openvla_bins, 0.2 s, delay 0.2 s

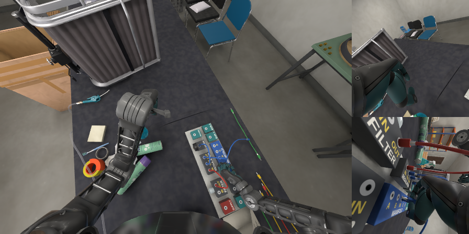R 316 292 757, 16 -59 79, -98 -18 7, 2, tips 15 35 106, 19 58 107, 7 45 62, -10 44 55. L -91 -46 528, 0 36 93, 0 93 -36, 11, tips 18 -28 106, 18 -65 107, 6 -43 75, -10 -41 66. Base. Head 0 69. Camera 895, 0 -36 -93

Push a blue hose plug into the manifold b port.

127 126 129 132 130 127 1 128 128 128 128 128 128 128 128 128 128 128 128 128 128 128 128 128 128 30 128 128 128 128 128 128 128 128 128 128 128 128 128 128 128 128 128
